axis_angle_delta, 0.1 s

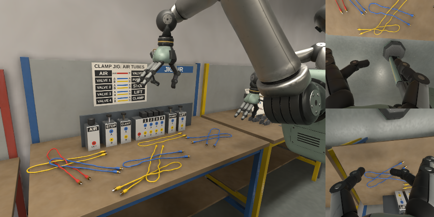R 482 -246 221, 7 1 -100, 0 100 1, 57, tips 0 -45 143, 23 99 133, 0 30 131, -23 99 133. L 467 386 435, 0 0 -100, 0 -100 0, 57, tips 0 45 143, 23 -103 129, 0 -30 132, -23 -103 129. Base. Camera -155 792 527, 81 -53 -25, -54 -84 4

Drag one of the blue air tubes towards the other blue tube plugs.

right position: -0.5 -3.2 -2.3; rotation: -0.40 -0.92 0.00 1.1; gripper: 4.2; thumb: 0.0 1.0 -1.2; index: 0.0 0.4 -0.4; middle: 0.0 -0.6 -0.1; ring: 0.0 0.4 -0.4
left position: 0.0 0.0 0.0; rotation: 0.70 -0.69 -0.20 0.1; gripper: 4.3; thumb: 0.0 -0.9 -1.2; index: 0.0 0.0 0.0; middle: 0.0 0.6 -0.1; ring: 0.0 0.0 0.0
